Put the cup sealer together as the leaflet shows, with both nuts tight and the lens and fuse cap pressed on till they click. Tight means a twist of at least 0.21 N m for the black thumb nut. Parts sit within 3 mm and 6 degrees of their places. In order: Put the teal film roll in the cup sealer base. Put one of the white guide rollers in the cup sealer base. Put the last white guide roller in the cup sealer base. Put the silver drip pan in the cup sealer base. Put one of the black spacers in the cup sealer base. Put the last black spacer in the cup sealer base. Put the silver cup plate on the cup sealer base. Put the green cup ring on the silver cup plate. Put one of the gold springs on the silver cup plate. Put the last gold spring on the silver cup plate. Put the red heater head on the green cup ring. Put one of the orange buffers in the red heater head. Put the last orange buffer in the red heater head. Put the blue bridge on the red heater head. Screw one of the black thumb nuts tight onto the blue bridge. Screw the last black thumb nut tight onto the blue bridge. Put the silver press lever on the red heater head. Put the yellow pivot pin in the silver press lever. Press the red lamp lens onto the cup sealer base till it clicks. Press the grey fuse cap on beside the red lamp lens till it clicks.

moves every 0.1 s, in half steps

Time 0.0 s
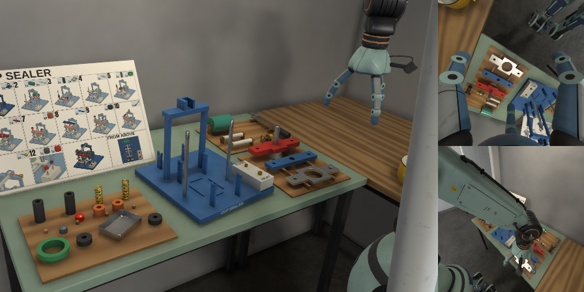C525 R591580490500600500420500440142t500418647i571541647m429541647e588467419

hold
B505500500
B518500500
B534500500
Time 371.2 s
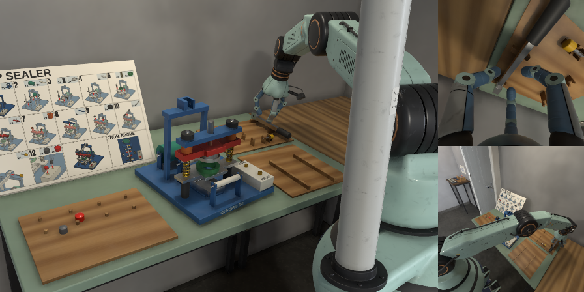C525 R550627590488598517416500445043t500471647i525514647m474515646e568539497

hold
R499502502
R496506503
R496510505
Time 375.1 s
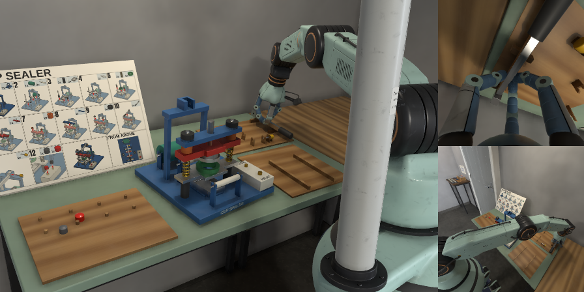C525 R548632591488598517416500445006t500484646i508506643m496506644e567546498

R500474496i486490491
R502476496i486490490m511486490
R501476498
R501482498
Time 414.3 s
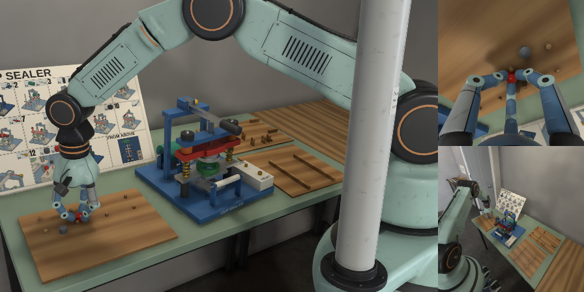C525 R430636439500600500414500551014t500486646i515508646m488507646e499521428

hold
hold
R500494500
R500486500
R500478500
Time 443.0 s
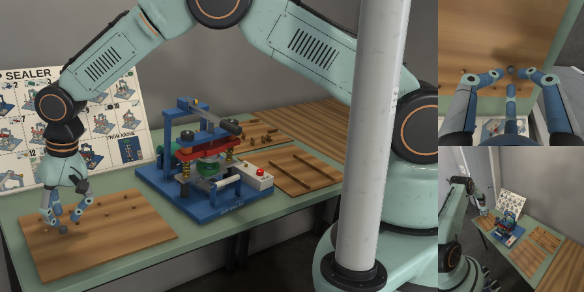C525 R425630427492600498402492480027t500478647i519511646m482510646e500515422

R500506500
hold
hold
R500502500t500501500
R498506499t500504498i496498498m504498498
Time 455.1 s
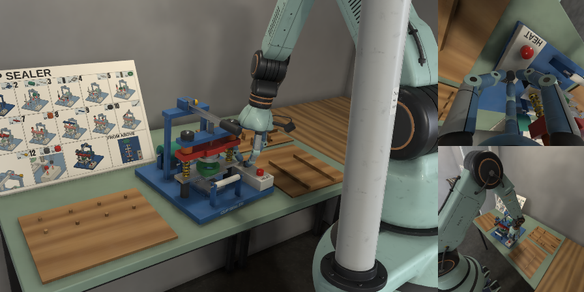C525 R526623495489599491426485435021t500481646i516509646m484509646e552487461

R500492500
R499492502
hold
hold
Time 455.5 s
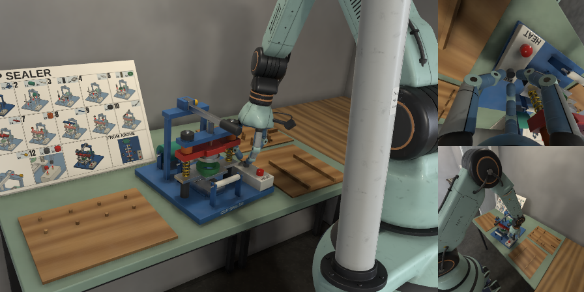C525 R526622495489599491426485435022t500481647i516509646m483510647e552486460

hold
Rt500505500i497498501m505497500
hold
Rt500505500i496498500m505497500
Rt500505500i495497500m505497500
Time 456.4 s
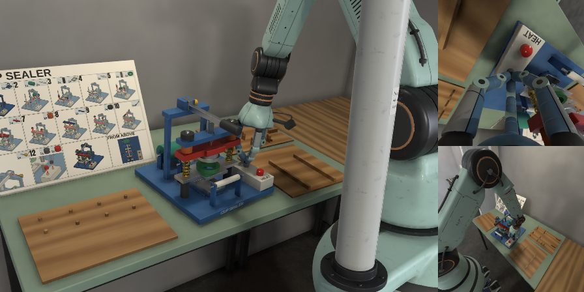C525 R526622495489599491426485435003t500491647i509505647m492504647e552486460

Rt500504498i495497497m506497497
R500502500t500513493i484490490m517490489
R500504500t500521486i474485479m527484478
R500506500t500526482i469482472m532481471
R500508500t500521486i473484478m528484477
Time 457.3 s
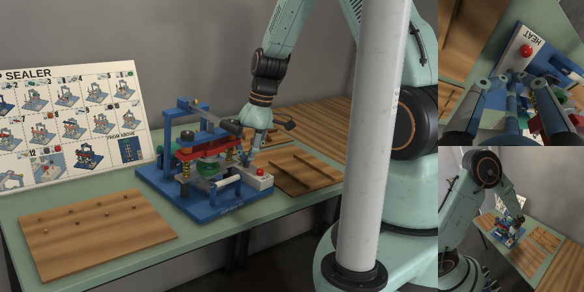C525 R526622495488599491426485435000t500494646i506504646m495504647e552486461

R500522500
R498524499
R498526499
R498528499
R498530499
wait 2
R498526499
R498522499
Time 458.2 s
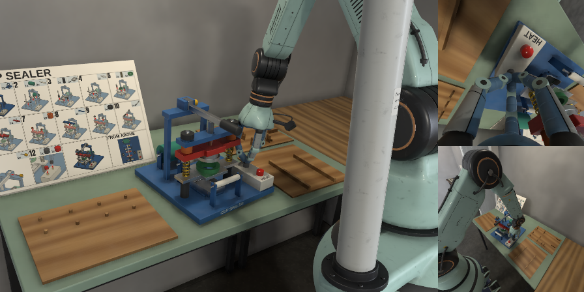C525 R526623495488599491426485435000t500495646i506505646m494505647e552486461

R498518499
R498510499
R498506499
R498502499
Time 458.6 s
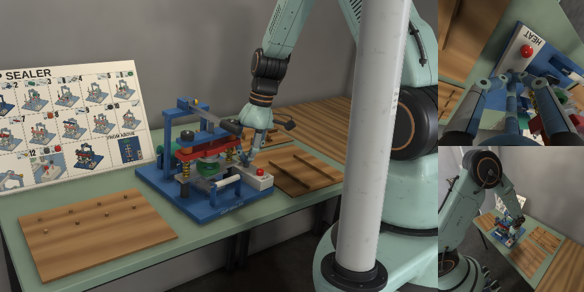C525 R526623495489599491426485435000t500494646i506505646m494504647e552486461

R500498500
R500496500
Rt500506497i491495495m510494495
Rt500507496i490494494m511493494
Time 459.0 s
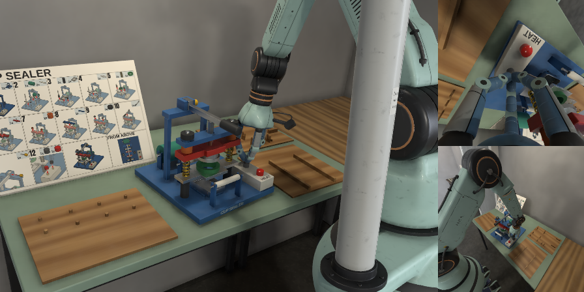C525 R526622495489599491426485435000t500494647i506504647m494504647e552486460

Rt500508496i489493494m512493493
Rt500509495i488493493m513492492
hold
Rt500504497i493496495m507495494
Rt500495499i503501498m497501498
Rt500488500i509505500m490505499
Ri510506500m490506500
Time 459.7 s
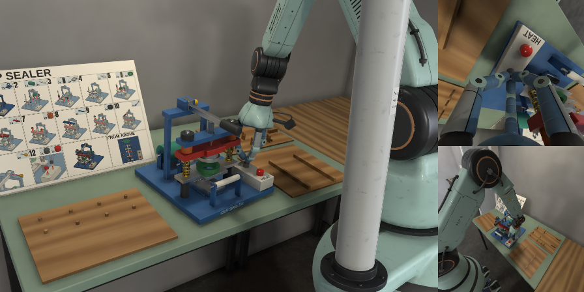C525 R526622495489599491426485435009t500486646i510506646m490506646e552486460

Rt500492501i508505501
hold
hold
hold
R501502498
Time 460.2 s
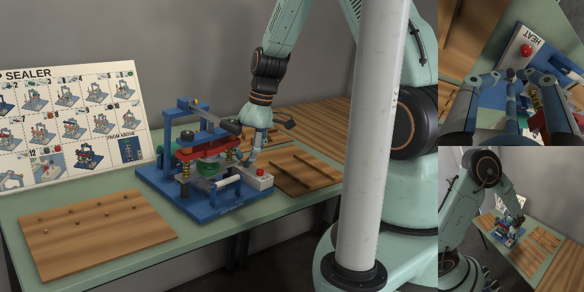C525 R526622495489599491426485435022t500481647i516509646m484509647e552486460

R501506498
R500510500
R500512500
R498512499
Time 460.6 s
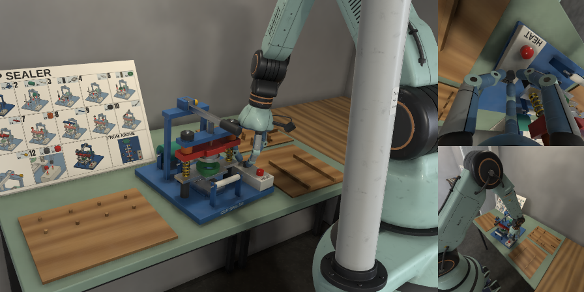C525 R526624495489599491426485435022t500481647i516510646m483509647e552487461

R498510499
R498508499
hold
R500502500
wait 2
Rt500505500i496498500m504498500
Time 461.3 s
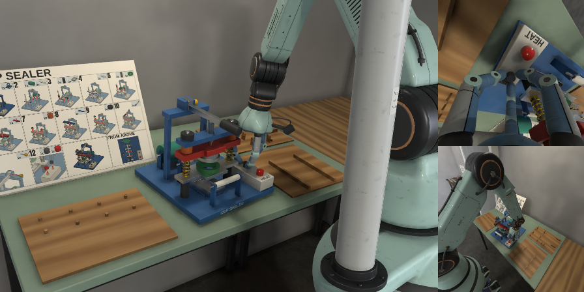C525 R525625495489599491426485435022t500482646i516509646m484509647e551488462

hold
Rt500505500i496498500m504497500
Rt500499500i496497500m505497500
Rt500501500i499499500m501499500
Rt500505498i495497497m505497497
Rt500509496i490495494m509495494
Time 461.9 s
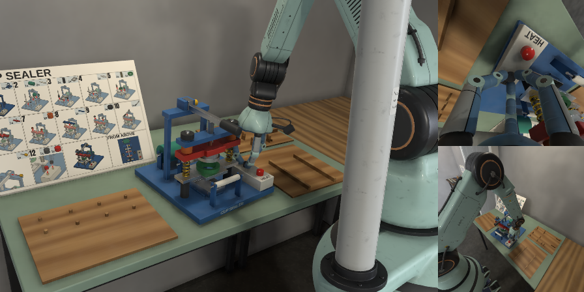C525 R525625495489599491426485435013t500485647i513508647m487507647e551488462

Rt500511494i487493492m513493492
Rt500510495i488493493m512493493
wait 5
R499498502
hold
hold
hold
Rt500505498i494496497m506496497
Rt500499500i499500500m500500501
Rt500498500i502501500m498501500
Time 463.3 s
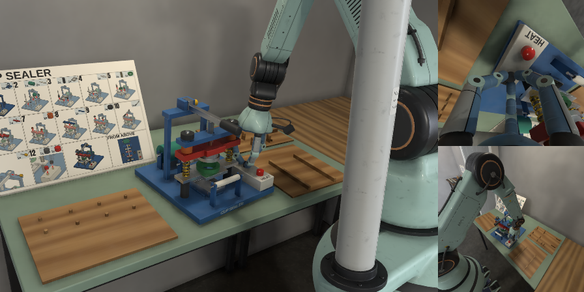C525 R525625495489599491426485435013t500486646i513508647m488507647e551488462

Rt500497500i503502500m497502500
R500500500
hold
Rt500499500
Rt500499500m499501500
R500498500t500499500
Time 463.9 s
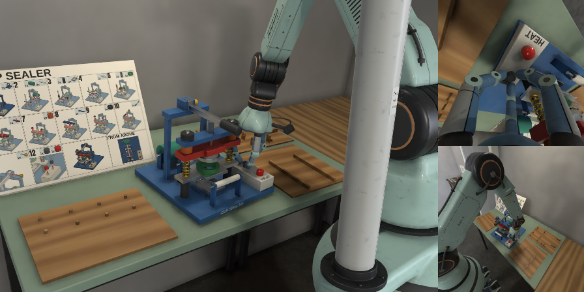C525 R525625495489599491426485435020t500482646i516510647m485509647e551488462

R500492500t500499500
R502486501m499500500
R502480501
R505472504
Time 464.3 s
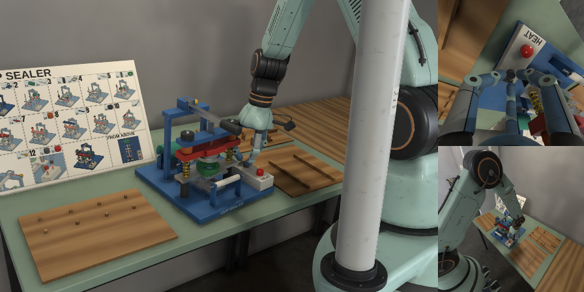C525 R526622495489599491426485435021t500481646i516510647m484509647e552486460

R511460510
R517448515
R522440520
R524434523
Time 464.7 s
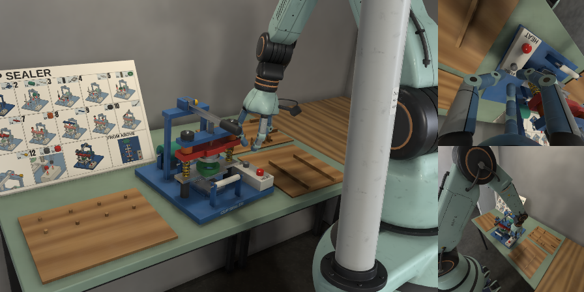C525 R529612498489599491426485435022t500481646i516510647m484509647e557480455

R524436523
R519452516
R509476509
hold
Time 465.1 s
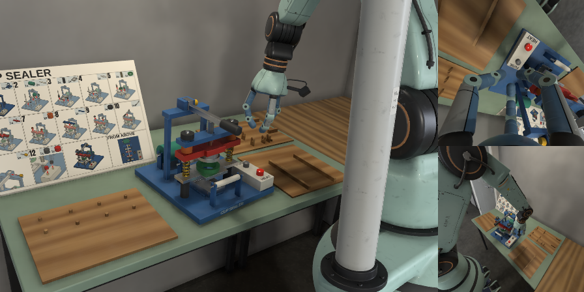C525 R533601502489599491426485435022t500481646i516510647m484509647e561477451

hold
hold
R521480502t500488500i511506500m490506500
R544460506t500476500i521512500m479512500
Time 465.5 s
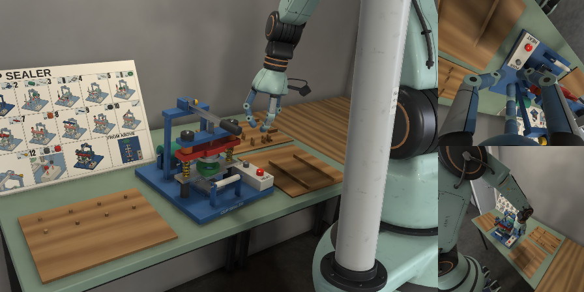C525 R534600502489599491426485435025t500479647i518511647m482510647e562476450

R555452507t500471501i530517500m471517500
R552456508t500463500i533519500m466519500
R552456508t500461499i535520499m465520499
R554456509t500468499i525514500m475514500
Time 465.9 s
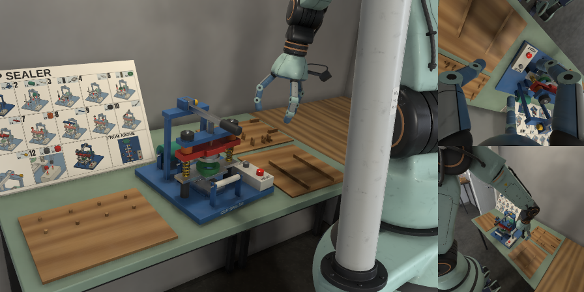C525 R546590504488599491426485435110t500437648i554532648m446531648e568472445

R551458509t500483500i517509499m483510499
R545464509t500494500i507504499
R532472507t500498499
R522480506
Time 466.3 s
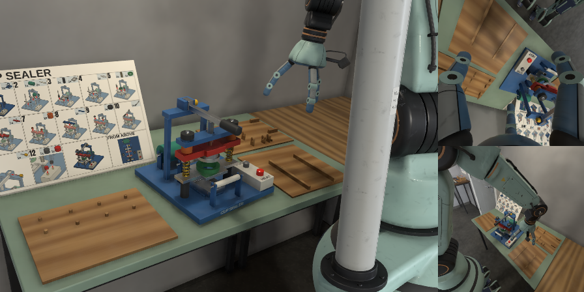C525 R556582505488599491426485435142t500419647i570541647m429541647e572469441

R512488503
hold
hold
Rt500500501
hold
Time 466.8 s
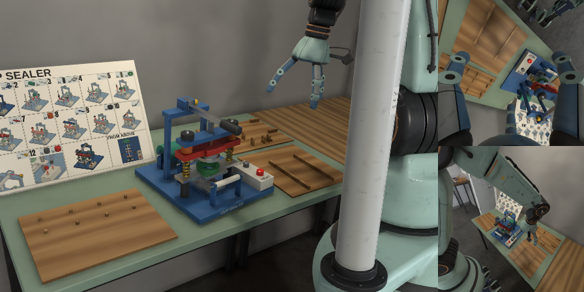C525 R557580506489599491426485435142t500418646i571541647m429541647e572469440

hold
hold
hold
hold
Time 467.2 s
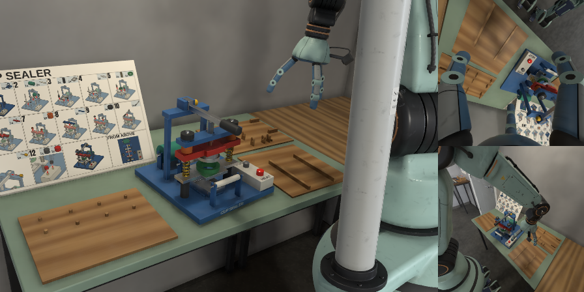C525 R557580506489599491426485435142t500418647i571541647m429541647e572469440

hold
hold
hold
hold
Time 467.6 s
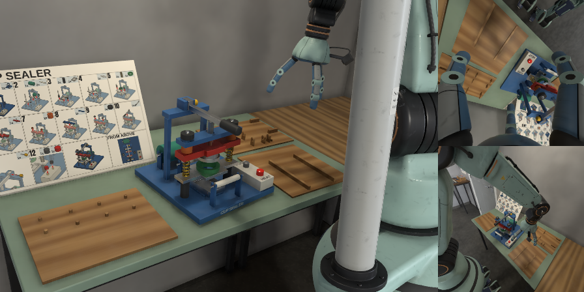C525 R557580506489599491426485435142t500418647i571541647m429541647e572469440

done
